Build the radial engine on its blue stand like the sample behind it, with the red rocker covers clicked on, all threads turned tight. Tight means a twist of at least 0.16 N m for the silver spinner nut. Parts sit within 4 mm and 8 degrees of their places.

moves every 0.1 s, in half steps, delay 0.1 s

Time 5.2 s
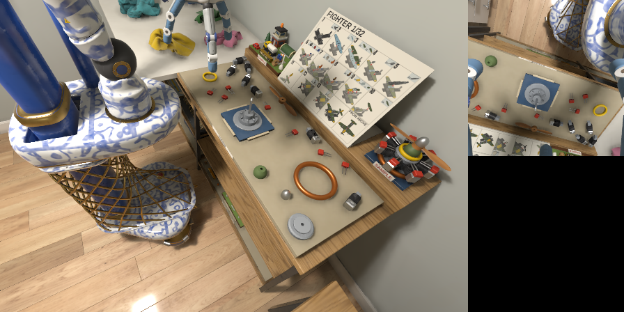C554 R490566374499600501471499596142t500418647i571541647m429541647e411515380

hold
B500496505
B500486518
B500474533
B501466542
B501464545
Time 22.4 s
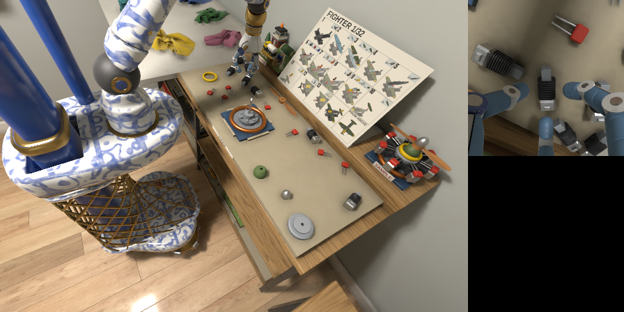C554 R529633461499600499449500586044t500470647i526515647m474515646e481531409

R514508523500496500500
R513508519
R507508515
R503506508
R502504504
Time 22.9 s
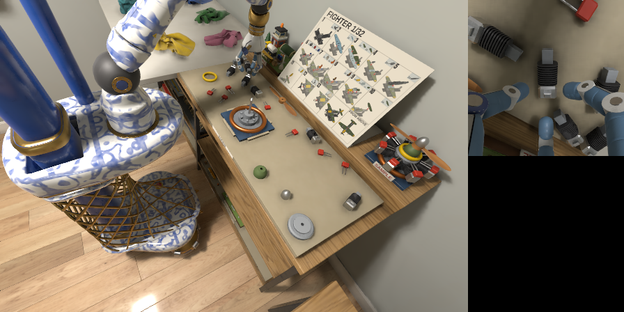C554 R532635467499600499447500585044t500470647i526515647m474515646e484535413

hold
hold
hold
R498512498
R494524498
R496532500502500500500
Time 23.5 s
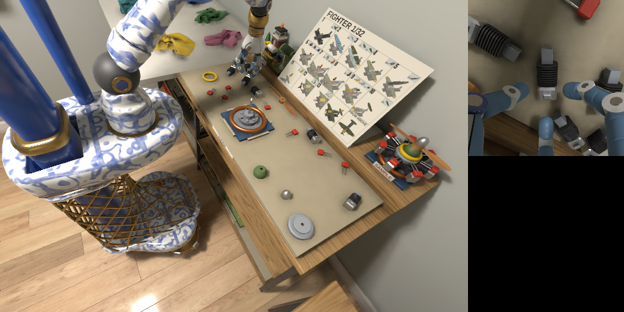C554 R532638467499600499447500585044t500470647i526515647m474515646e485536414

R498534500t500504499i497499500m502499500
R500528500t500506499i495497500m504498500
R500522500t500506500
R500512500t500505500i495497500m504498500
Rt500505500i495497500m504498500
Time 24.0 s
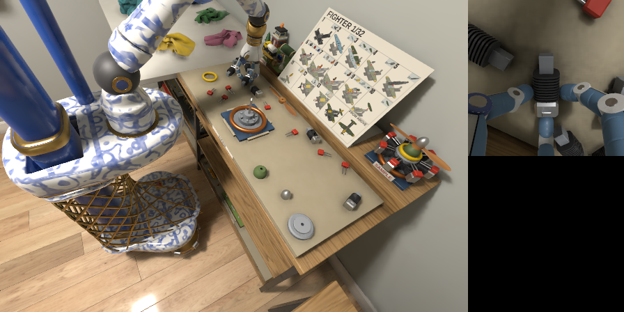C554 R532645467499600500447499585035t500476647i522513647m477513646e487539415

Rt500500499i500499500m504498500
Ri500500499m504497500
Rt500499500m504497500
Rt500504499i494496497m504498498
Rt500512496i484490493m512493494
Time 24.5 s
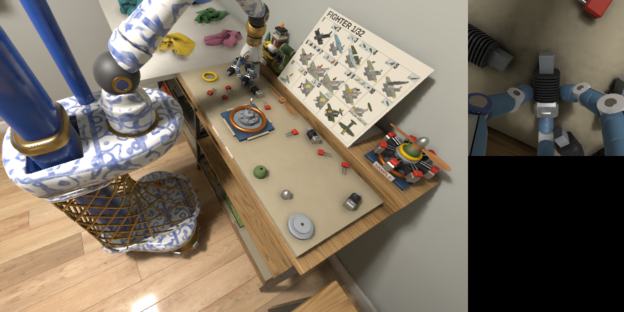C554 R532645467499600500447499585031t500476647i521513647m482510647e487539415

Rt500516493i479488490m517490490
R500496500i481488490
R500484496t500514494m513493493
R501468490i485488492
R504456468500502500500
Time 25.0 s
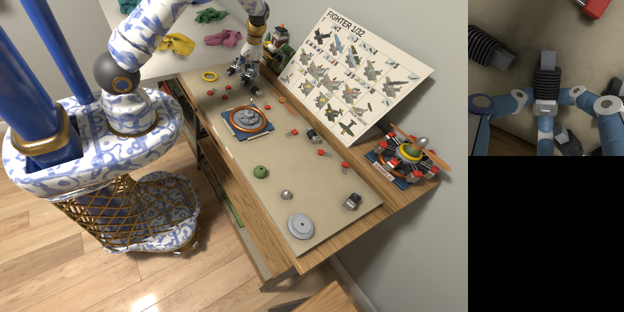C554 R532643466499600500447499585021t500479646i516511645m486507644e487538414

R508450444500506500500
R512452425500508500500
R512460413500508500500t500515493i483487489m514492492
R515472407498508500500t500516493i482486489m515492492
R515478403498510500500t500517492i481485488m516491491
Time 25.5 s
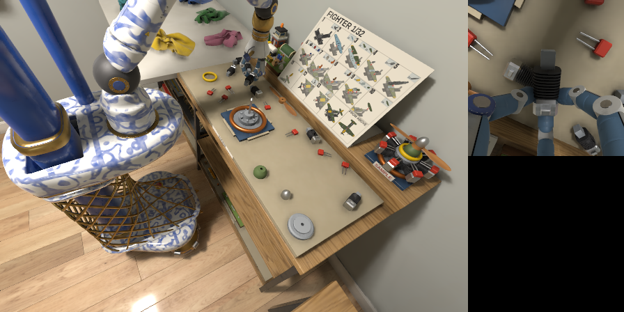C554 R535631448500600501452499588021t500480646i516511646m486508644e481529403

R515486403500510502500t500518491i480484487m517490490
R515494403500510502500t500519491i479484486m518490489
R515508411498508500500t500517492i482485488m515492491
R512518423498506500500t500514494i485487491m511493494
R508522444
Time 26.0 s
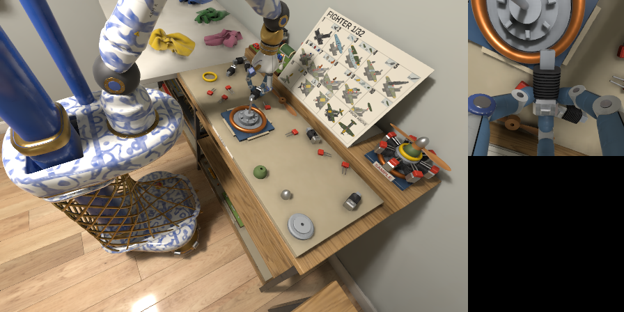C554 R539630423500600501460499592021t500480646i516510646m487508644e477524392

R504522466500502500500t500514493
R501514486m511494494
hold
R500500500
hold
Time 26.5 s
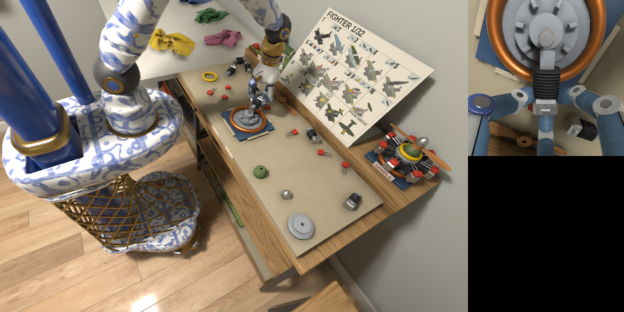C554 R540634416500600501461499592021t500480646i516510646m487507644e479525389

hold
R502500502498498502500i485486490
R504500504496496502500
R504502506496496502500
R502504506498496504500
R502508502
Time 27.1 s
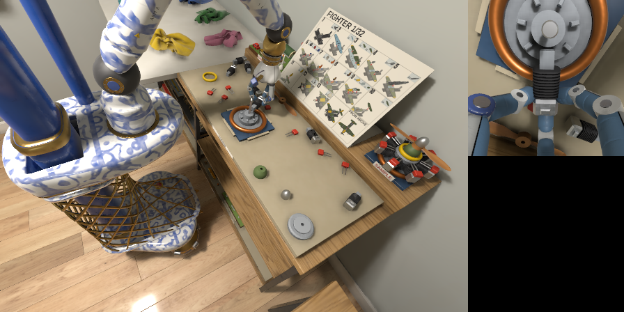C554 R540634417499600498459501591021t500479646i517510646m487507644e480526390

R500514500
R498514500t500515493i485486490m510493495
R500514500
R500512500
R500512500
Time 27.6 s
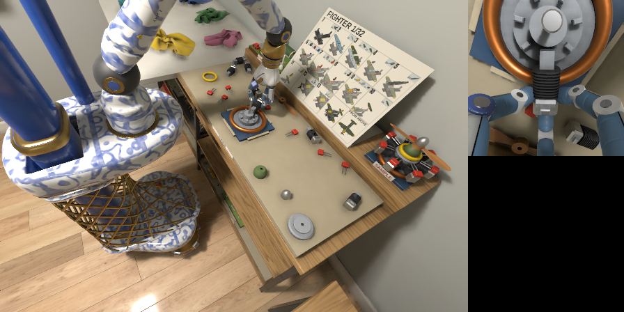C554 R540638417497600498458501591021t500479646i516510646m486507645e482527391

hold
hold
Rt500512494i487489492m509494495
Rt500504499i496496498m503498499
Rt500499500i501500500m499500500
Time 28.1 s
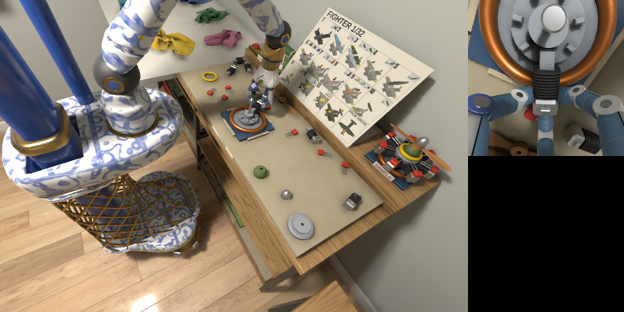C554 R540639417497600498458501591021t500479646i516510646m486507645e483528391

Rt500499500i501500500m499501500
Rt500498500i501501500m498501500
Rt500498500i502501500m498501500
Rm498501500
hold
R500498500
R500482500
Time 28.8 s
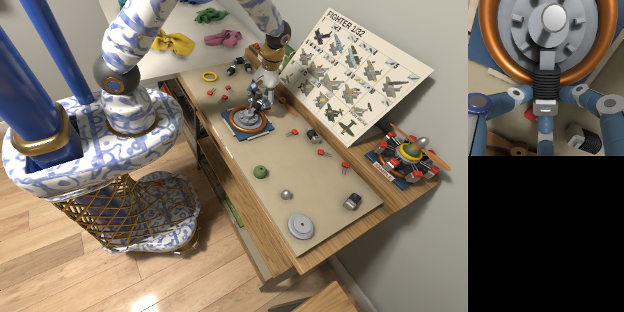C554 R540639417497600498458501591029t500476646i519513646m483509645e483528391

R500466502t500498500i502500500m498501500
R495456508t500495500i505502500m493505501
R493452520500498500500i505502500m492505501
R483460547i504502500
R473472572500498500500
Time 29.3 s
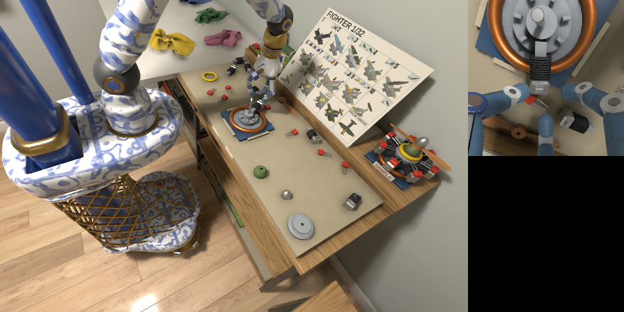C554 R539629421498600498458501591040t500471646i524514646m477513646e478525391

R468486588500498500500
R465494594500496500500m499501500
R467500596502496498500
R467506596502496498500
R465510596502496500500
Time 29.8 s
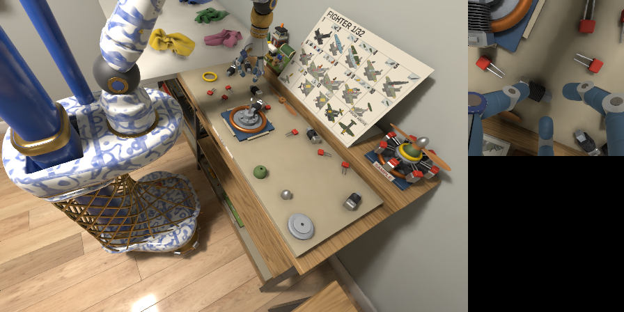C554 R530627445499600498455501589043t500471646i525515646m474515646e476525399

R465512596502496500500
R465516594502496498500
R465518592e500522552
R468522588502498500500e500524552
R472524578502498500500
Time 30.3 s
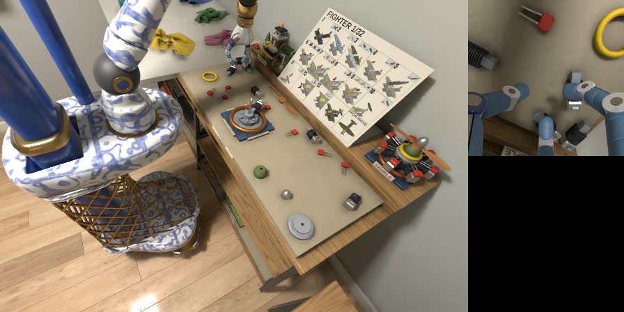C554 R521631471499600499452501588043t500471646i525515646m474515646e477530413

R480524559
R485518539
R493510518
hold
hold
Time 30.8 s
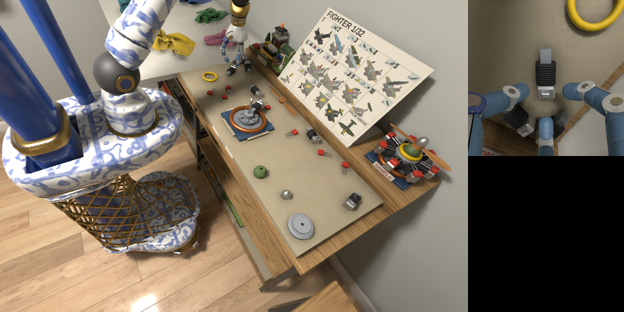C554 R516636483499600499452501588043t500471646i525515646m474515646e478536422

R500500500
R500502500
R500512500
R500522498502500500500
R500530500
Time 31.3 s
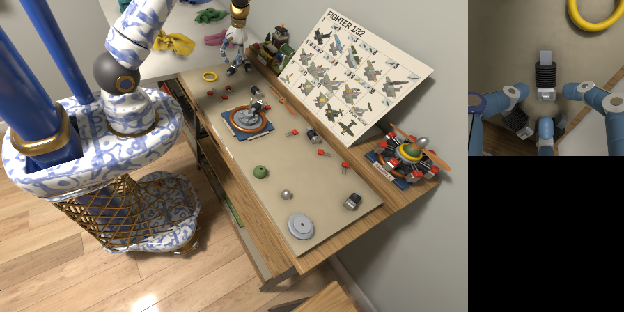C554 R516638483499600499452500588043t500471646i525515646m474515646e479536422

R500534500t500502500i499499500m502499500
R500530500t500504500i497498500m503498500
R500522500m503498500
R500510500t500504500i497498500m503498500
Rt500504500i497498500m503498500
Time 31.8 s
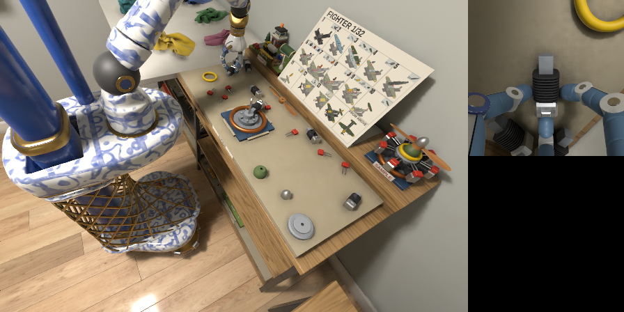C554 R516645483499600500452500588037t500474646i523513646m477513646e481539424

Rt500504500i497498500m503498500
Rt500499500i499500500m504498500
Ri501500500
Rm504498500
Rt500504499i496497499m503498499
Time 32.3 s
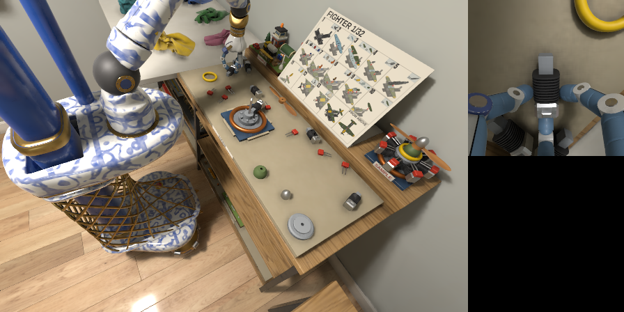C554 R516645483499600500452500588032t500475646i522513646m481511646e481539424

Rt500510497i488493495m509495495
R500498498t500511496i487493494m510494494
R500484496500498500500t500511495i486491493m512493493
R501468490500496500500t500511495i487490493m511494494
R502458466500490500500t500512495i486489492m512493494
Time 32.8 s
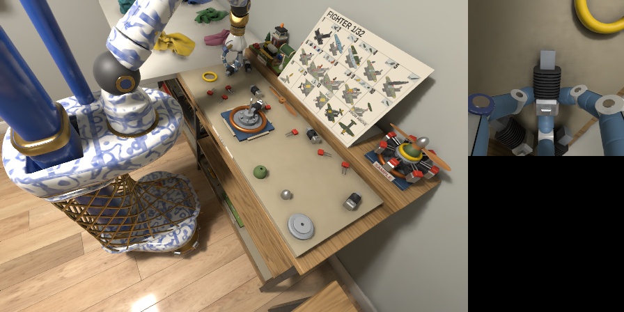C554 R516643482499600500451500587022t500480645i517511645m486508643e481538423

R506456440500484500500
R512462421500476500500t500513494i485489491m512493493
R513470411498468500500m512493494
R513476407498460500500t500515493i482488490m514492492
R511482405498458500500t500517491i480486488m516491490
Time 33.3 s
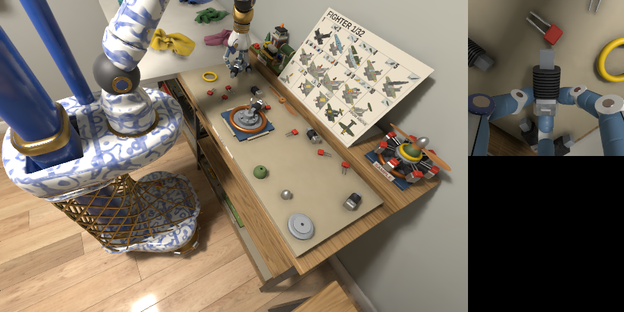C554 R519633463500600500433500574021t500480645i517511645m487507644e477528410

R511488403498458502500t500518491i479485487m518490489
R513492403500456502500
R513496403500458500500
R511500403498462500500
R511506411498470500500
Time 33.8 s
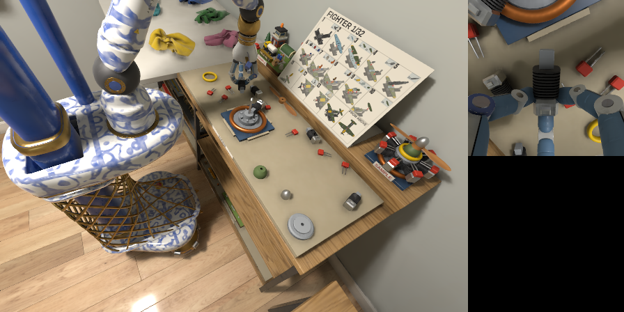C554 R522631437500600501409500542021t500480645i517510645m487507643e472521394

R510510419498478500500
R508514438498486500500
R505516460498492502500t500516492i483487489m514492492
R503510482t500512494i487489492m509495495
R500502494
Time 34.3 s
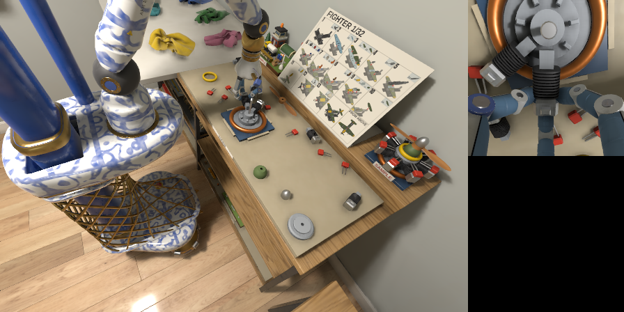C554 R524634420499600500404499527021t500480645i517510645m487507644e471520386

Rt500513494
hold
hold
R500500502500498500500
R498502506
R498502506500498498500
